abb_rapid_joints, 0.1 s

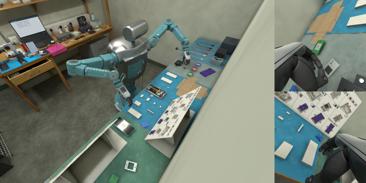R joints 9 107 12 136 72 -58 60, 473 -325 96, 0 0 -100, 100 0 0, 75, tips 15 2 124, 21 91 125, 4 92 125. L joints 51 116 -53 118 115 -32 -19, 426 467 42, -1 0 -100, -95 32 1, 0, tips 18 -37 105, 20 -54 106, 6 -44 73. Torso joints 146. Base. Camera 999 -622 846, -54 41 -73, 63 78 -2
T_ROB_R: MoveAbsJ [8.6,106.9,12.2,136.4,72.4,-58.1,59.7], vmax, fine, tool0;
T_ROB_R: g_MoveTo 74.5;
T_ROB_R: Set_thumb [14.8,2.0,124.2];
T_ROB_R: Set_index [21.2,91.4,125.4];
T_ROB_R: Set_middle [4.1,91.6,125.1];
T_ROB_L: MoveAbsJ [50.9,115.8,-52.9,118.4,115.1,-31.6,-19.4], vmax, fine, tool0;
T_ROB_L: g_MoveTo 0.0;
T_ROB_L: Set_thumb [18.1,-37.4,104.9];
T_ROB_L: Set_index [19.6,-53.7,106.0];
T_ROB_L: Set_middle [6.5,-43.7,73.0];
Set_torso [146.2];
Set_base [0.0,0.0,0.0];

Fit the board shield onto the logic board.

T_ROB_R: MoveAbsJ [8.7,106.9,12.2,136.4,72.4,-58.1,59.7], vmax, fine, tool0;
T_ROB_R: g_MoveTo 74.4;
T_ROB_R: Set_index [21.2,91.6,125.3];
T_ROB_R: Set_middle [4.2,91.1,125.1];
T_ROB_L: MoveAbsJ [42.7,115.2,-49.2,116.5,105.9,-26.1,-4.8], vmax, fine, tool0;
T_ROB_L: g_MoveTo 0.1;
T_ROB_L: Set_thumb [17.0,-36.3,106.6];
T_ROB_L: Set_index [18.2,-58.2,108.1];
T_ROB_L: Set_middle [6.5,-43.8,74.8];
